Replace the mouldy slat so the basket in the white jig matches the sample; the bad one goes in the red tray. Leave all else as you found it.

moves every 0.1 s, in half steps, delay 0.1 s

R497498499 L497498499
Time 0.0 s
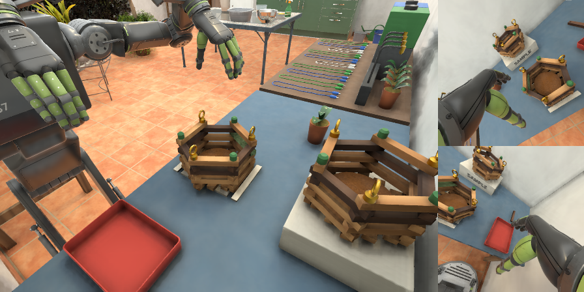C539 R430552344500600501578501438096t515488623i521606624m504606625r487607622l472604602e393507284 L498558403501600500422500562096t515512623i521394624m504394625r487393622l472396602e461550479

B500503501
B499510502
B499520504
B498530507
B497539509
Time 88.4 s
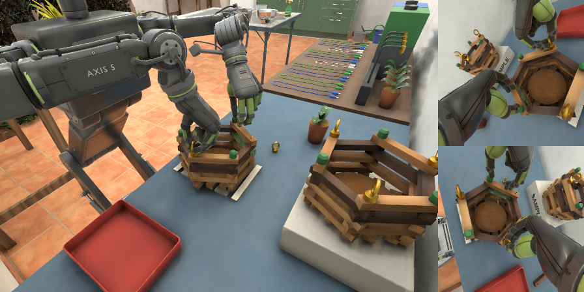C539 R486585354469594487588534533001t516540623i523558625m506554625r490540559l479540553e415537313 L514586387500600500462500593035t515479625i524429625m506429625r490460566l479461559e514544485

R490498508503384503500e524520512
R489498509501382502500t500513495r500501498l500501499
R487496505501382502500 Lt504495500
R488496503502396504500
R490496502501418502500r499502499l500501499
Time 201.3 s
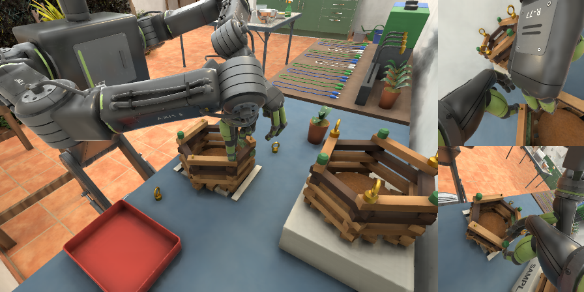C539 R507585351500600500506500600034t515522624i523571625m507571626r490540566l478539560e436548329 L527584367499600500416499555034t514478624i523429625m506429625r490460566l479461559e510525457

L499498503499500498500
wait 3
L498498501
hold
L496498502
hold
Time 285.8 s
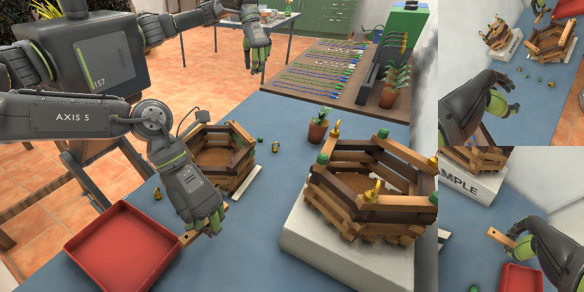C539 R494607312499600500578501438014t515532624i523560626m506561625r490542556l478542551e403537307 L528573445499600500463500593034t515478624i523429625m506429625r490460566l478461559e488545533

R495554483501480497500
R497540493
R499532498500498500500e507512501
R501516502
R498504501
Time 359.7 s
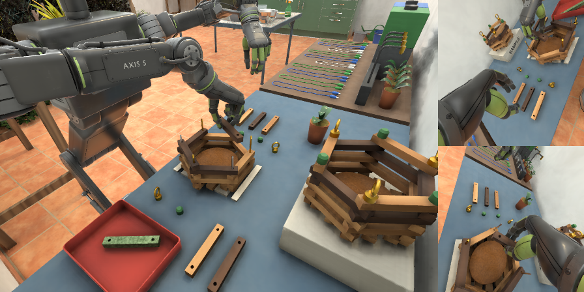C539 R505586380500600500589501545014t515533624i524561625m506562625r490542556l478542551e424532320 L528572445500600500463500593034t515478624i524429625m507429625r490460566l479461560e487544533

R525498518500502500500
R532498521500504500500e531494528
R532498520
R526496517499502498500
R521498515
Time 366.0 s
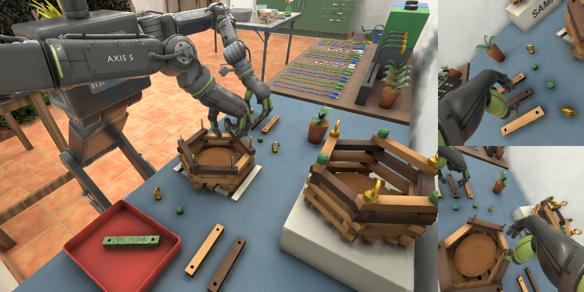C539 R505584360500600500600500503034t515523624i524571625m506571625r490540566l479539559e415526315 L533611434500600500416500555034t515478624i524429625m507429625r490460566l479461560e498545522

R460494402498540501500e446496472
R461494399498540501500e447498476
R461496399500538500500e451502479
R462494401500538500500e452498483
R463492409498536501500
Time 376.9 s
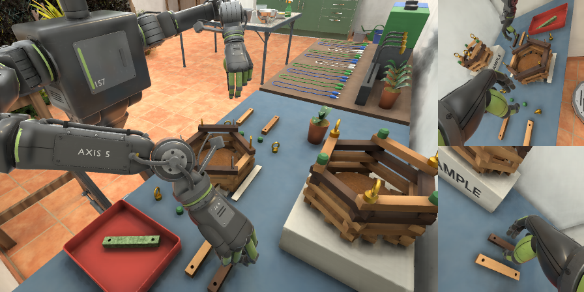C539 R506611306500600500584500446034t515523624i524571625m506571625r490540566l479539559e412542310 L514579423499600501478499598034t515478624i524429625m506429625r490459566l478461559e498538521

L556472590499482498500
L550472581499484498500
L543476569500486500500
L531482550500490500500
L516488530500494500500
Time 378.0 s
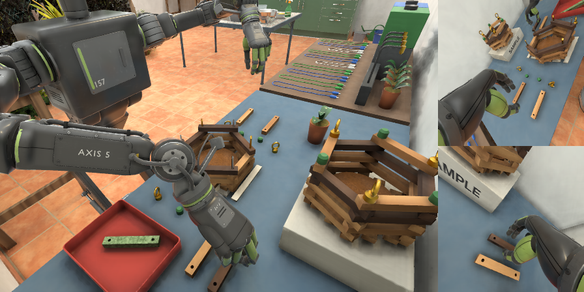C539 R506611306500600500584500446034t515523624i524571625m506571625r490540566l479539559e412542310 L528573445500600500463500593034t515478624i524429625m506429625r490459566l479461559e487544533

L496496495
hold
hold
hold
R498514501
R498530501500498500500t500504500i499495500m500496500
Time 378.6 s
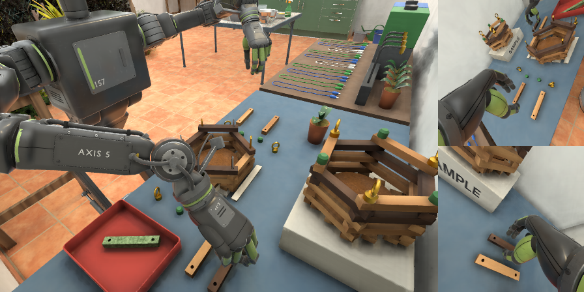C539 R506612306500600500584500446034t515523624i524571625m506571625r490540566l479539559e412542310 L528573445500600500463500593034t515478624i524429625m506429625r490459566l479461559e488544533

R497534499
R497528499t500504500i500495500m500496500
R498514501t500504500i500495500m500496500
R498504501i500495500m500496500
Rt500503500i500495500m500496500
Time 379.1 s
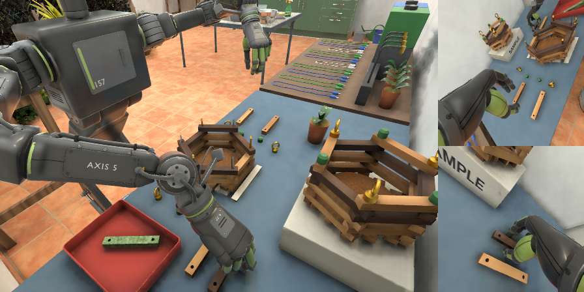C539 R507619306499600500584500446022t515528624i524564625m506565625r490540566l479539559e413546311 L528573445500600500463500593034t515478624i524429625m506429625r490459566l479461559e488544533

Rt500504500i500495500m500496500
Ri500495500m500496500
Rt500499500i500499500m500496501
Rt500502499i500498499m499500500
Rt500508498i499497499m500499499r500500498l500500499
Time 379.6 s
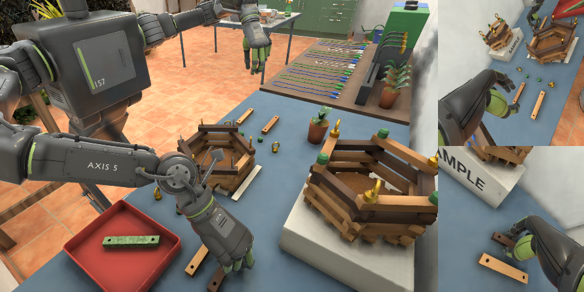C539 R507619306500600500584500446016t515529625i524560626m506560626r490540566l479539559e413546311 L528573445500600500463500593034t515478624i524429625m506429625r490459566l479461559e488544533

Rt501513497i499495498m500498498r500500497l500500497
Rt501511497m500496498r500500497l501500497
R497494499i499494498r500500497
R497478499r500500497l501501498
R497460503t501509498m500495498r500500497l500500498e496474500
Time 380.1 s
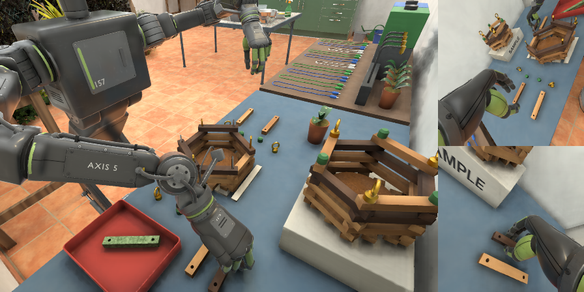C539 R507618306499600500584500446014t515532624i524560625m506561625r490540562l479539556e413545310 L528573445500600500463500593034t515478624i524429625m506429625r490459566l479461559e488544533

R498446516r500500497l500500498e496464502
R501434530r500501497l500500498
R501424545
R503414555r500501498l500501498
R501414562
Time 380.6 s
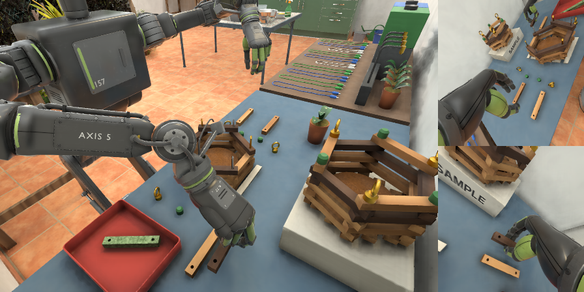C539 R507601314500600500584500446014t515531624i524559625m507561625r490541558l479540553e412535311 L528573445500600500463500593034t515478624i524429625m506429625r490459566l479461559e488544533

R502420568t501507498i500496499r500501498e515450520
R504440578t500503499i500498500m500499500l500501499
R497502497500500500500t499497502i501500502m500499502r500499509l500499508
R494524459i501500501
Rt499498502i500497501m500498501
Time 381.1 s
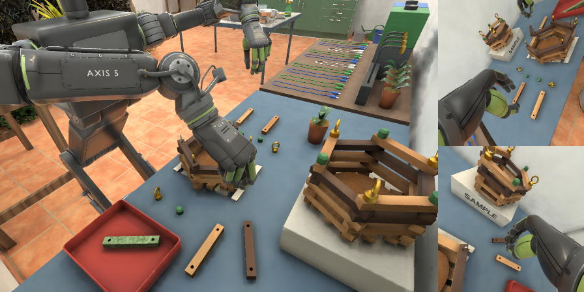C539 R508590323499600499584500446001t516539623i524554625m506556625r490540562l479540556e414530313 L528573446500600500462500593034t515478624i524429625m506429625r490459566l479461559e488544532

Rt500502501m500496500
Rt500504500i500497500m500495500
Rt500501500i500501500m500501500
R502508495500490500500t500485500i500517500m500516500
R507524486500476500500t500482500i501519501m500519500
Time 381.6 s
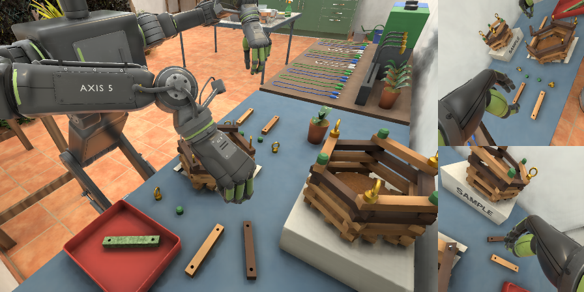C539 R508590323500600500585500447000t515539624i524552626m506554625r490540566l478539560e414531313 L528573445500600500463500593034t515478624i524429625m506429625r490459566l479461559e488544533

R514544477502460499500t500486500i500516499
R524560473502444499500i500507499
R526562472502442499500
R523556476501448497500
R513546484501466497500
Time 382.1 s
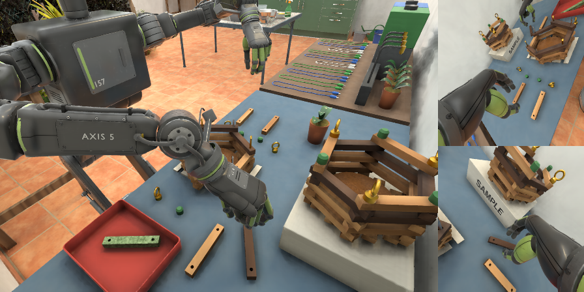C539 R514604316499600500599501488034t515523624i524571625m506571625r490540566l478539560e415545312 L528573445500600500463500593034t515478624i524429625m506429625r490459566l479461559e488544533

R503536492499486498500e508526503
R498520496e505508502
hold
hold
hold
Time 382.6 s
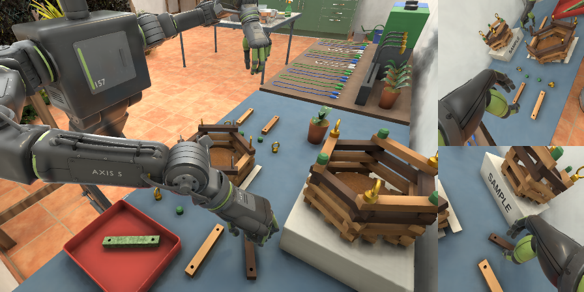C539 R515611314500600500600500499034t515522625i524571625m506571625r490540566l478539560e417548312 L528573445500600500463500593034t515478624i524429625m506429625r490459566l479461559e488544533

hold
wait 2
R498514501
R500530500t500506500i500496500m500495500
R500534500
R499528498t500506500i500496500m500495500
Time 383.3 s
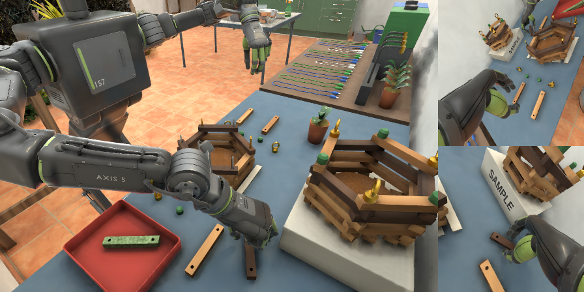C539 R516617314500600500600500499026t515527625i524568625m506567625r490540566l478539560e417551313 L528573445500600500463500593034t515478624i524429625m506429625r490459566l479461559e488544533

R498516501t500505500i500496500m500495500
Rt500504500i500496500m500495500
Rt500504500i500496500m500495500
Rt500505500i500496500m500495500
Rt499500500i500496500m500501500
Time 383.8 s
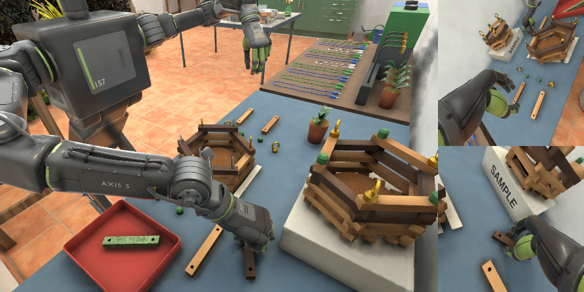C539 R516619315500600500600500499016t516531625i524563625m506562626r490540566l478539560e418553313 L528573445500600500463500593034t515478624i524429625m506429625r490459566l479461559e488544533

Ri500498500m500501499
Rt500507498m500496498l500500499
Rt501512497i499498499m500494498r500500497l500500498
Rt501513496i499496498m500493498l501500497
Rr500500497
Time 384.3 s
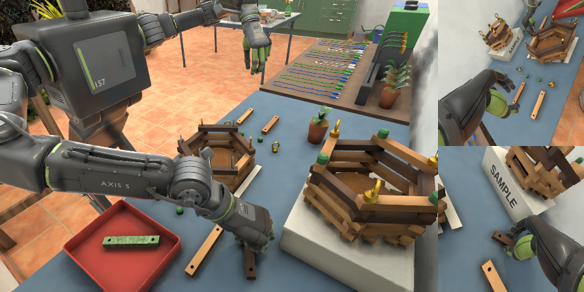C539 R516619314500600500600500499014t515533625i524562625m507561625r490540564l479539558e418553313 L528573445500600500463500593034t515478624i524429625m506429625r490459566l479461559e488544533

R497494499t501511497r500500497l501501498
R494478502l501500498
R493460505r500500497l500500498
R491442510500508500500e491460495 Le504500498
R489430515500518500500i499496499r500500497l500500498e490446496
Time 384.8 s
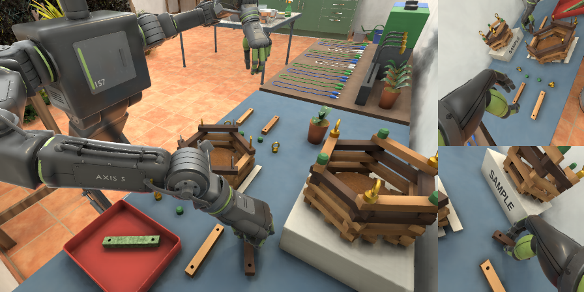C539 R515611316500600500600500496014t515533625i524562625m507561625r491540560l479540555e416548312 L528573445500600500463500593034t515478624i524429625m506429625r490459566l479461559e488544532

R487416520500526500500e488436498
R485410526500530500500r499501498l500501498
R485408532500534500500
R485418543500534500500
R487438568500528500500r500501499l500501499
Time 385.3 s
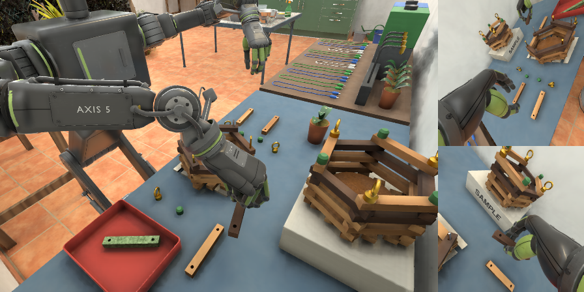C539 R512588324501600500595499468014t516533625i524562625m507561625r490541557l478541552e414531313 L528573445500600500463500593034t515478624i524429625m506429625r490459566l479461559e488544533

R488462589501520502500e524458527
R489482600501516502500e532464532
R490494603500514500500r500501499e538474536
R490498603500514500500e544480540
R490496603500514500500e547478548
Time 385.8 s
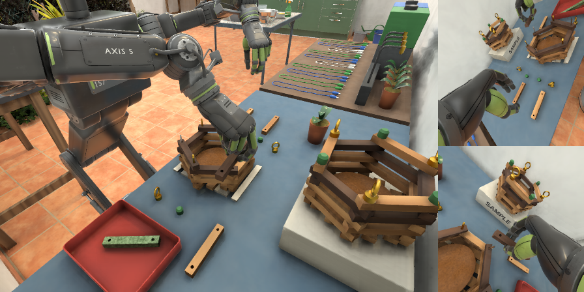C539 R509583351500600500588500453014t516533625i524562625m507561625r490542556l478542551e422522322 L528573445499600500463500593034t515478624i524429625m506429625r490459566l479461559e488544532

R490496599500512500500
R490502588500510500500
R492508561500508500500
R495516530
R495514509
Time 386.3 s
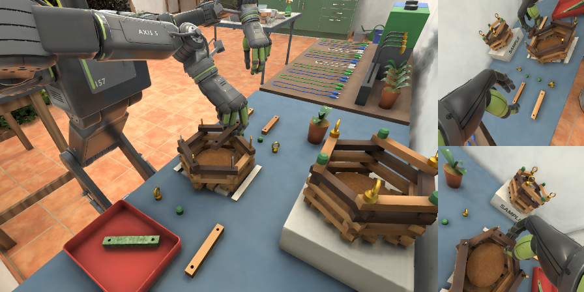C539 R508585371500600499584499446014t516533625i524562625m507561625r490542556l478542551e432520332 L528573445500600500463500593034t515478624i524429625m506429625r490459566l479461559e488544532

R496504502
hold
hold
hold
R497498499
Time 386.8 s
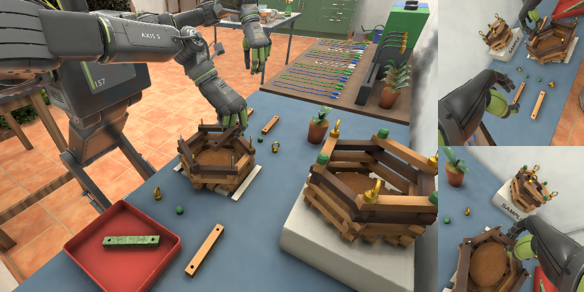C539 R508586372500600500584500446014t516533625i524562625m507561625r490542556l478542551e432520332 L528573445500600500463500593034t515478624i524429625m506429625r490459566l479461559e488544532

Rm499493497
hold
hold
R510500492
R524500484500498500500
R529500482
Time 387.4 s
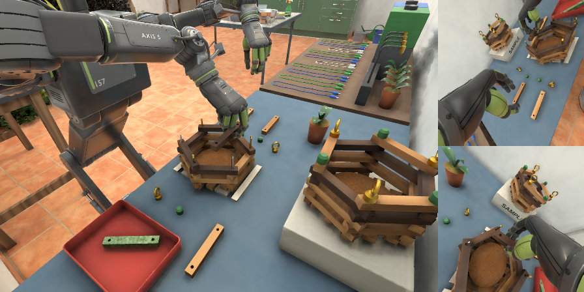C539 R510586370500600500584500446014t516533625i524562625m506561625r490542556l478542551e433521332 L528573445500600500463500593034t515478624i524429625m506429625r490459566l479461559e488544532

R529500480500496500500
R525500481
R520500485e507504506
R510498494e505498507
R501496497
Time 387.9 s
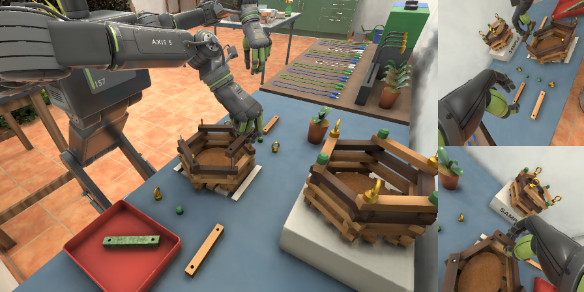C539 R517587366500600500585500448014t516533625i524562625m506561625r490542556l478542551e435523333 L528573445500600500463500593034t515478624i524429625m506429625r490459566l479461559e488544532

hold
hold
R497498499
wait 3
R498502501500498500500
R498506501498498501500
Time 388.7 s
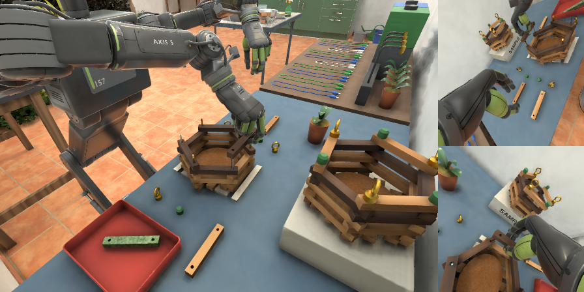C539 R518587366500600500586500448014t516533625i524562625m506561625r490542556l478542551e435523333 L528573445500600500463500593034t515478624i524429625m506429625r490459566l479461559e488544532

R496508500
R496510500
R497498499
hold
hold
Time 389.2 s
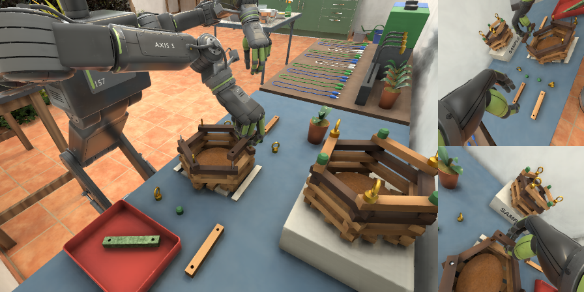C539 R518588366499600499586500449010t515535624i523561625m506559625r490543556l478542551e435524334 L528573445500600500463500593034t515478624i524429625m506429625r490459566l479461559e488544532

hold
hold
hold
hold
R495502498
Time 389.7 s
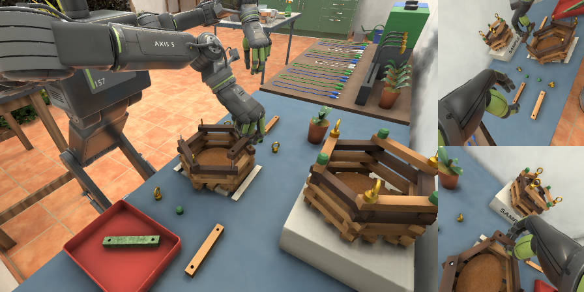C539 R518588366499600499586500449013t516533625i523561625m506560625r490543556l478542551e435524334 L528573445500600500463500593034t515478624i524429625m506429625r490459566l479461559e488544532

R495506498500498500500
R497508497
R497508499
R497510499
R496510502
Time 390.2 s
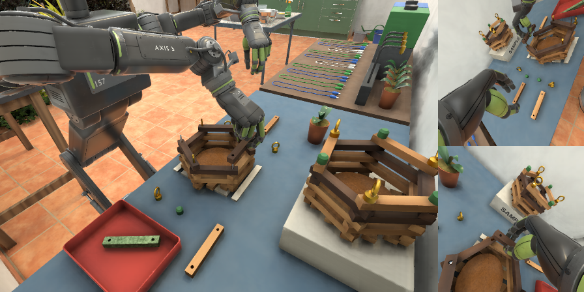C539 R517591365499600499586500449014t516533625i523562625m506561625r490543556l478542551e435525333 L528573445500600500463500593034t515478624i524429625m506429625r490459566l479461559e488544532

R496510500
R497508499
R497508499
R497508499
R497510499
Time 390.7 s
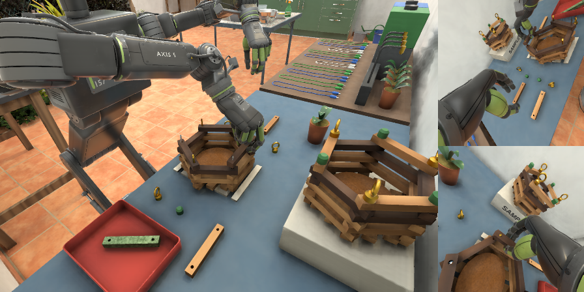C539 R517594365499600499586500449014t516533625i523562625m506561625r490543556l478542551e436527333 L528573445500600500463500593034t515478624i524429625m506429625r490459566l479461559e488544532

R497510499
R497508499
R497508499t499510497
R497510499
R497510499
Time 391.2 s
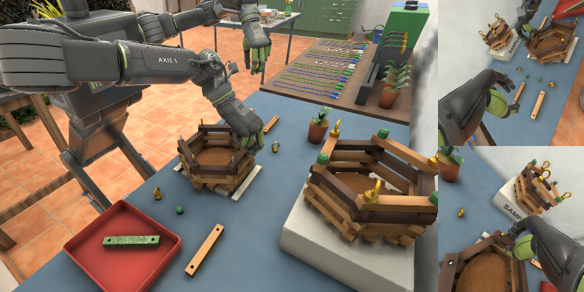C539 R517597365499600499586500449014t516532625i523562625m506560625r490543556l478542551e436529333 L528573445500600500463500593034t515478624i524429625m506429625r490459566l479461559e488544532

R496508500
R496508502
Rt501510497m500496499
R497496499
Rr500501500
